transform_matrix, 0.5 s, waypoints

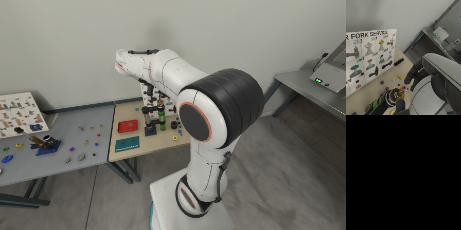R 546 -15 1067, 0 0 -100, 17 -98 0, 26, tips 24 33 155, 24 99 156, 9 62 105, -14 57 94, -30 55 85. Base. Head -23 48. Camera 14 126 1521, 62 -26 -74, -39 -92 0
matrix: 0.985 0.175 -0.003 0.546 0.175 -0.985 0.000 -0.015 -0.003 0.000 -1.000 1.067; gripper: 0.026; thumb: 0.024 0.033 0.155; index: 0.024 0.099 0.156; middle: 0.009 0.062 0.105; ring: -0.014 0.057 0.094; little: -0.030 0.055 0.085
base: 0.000 0.000 0.000
head: -0.398 0.830

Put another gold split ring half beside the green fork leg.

matrix: 0.979 0.203 0.002 0.545 0.203 -0.979 -0.001 -0.015 0.002 0.002 -1.000 1.044; little: -0.030 0.055 0.084
